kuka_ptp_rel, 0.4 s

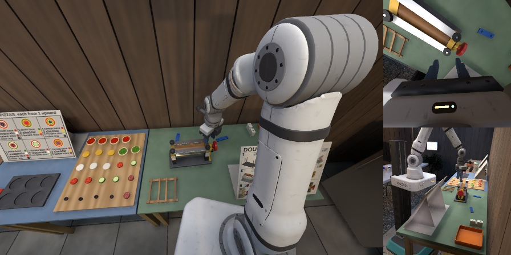R joints -24 18 126 -1 37 148, 435 164 222, 0 -1 -100, 83 -56 0, 42. Torso joints 602. Base. Camera 0 166 810, 64 13 -76, 20 -98 0

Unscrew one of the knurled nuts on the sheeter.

PTP_REL {A1 -0.53, A2 4.78, A3 0.46, A4 -0.52, A5 -4.91, A6 9.36}
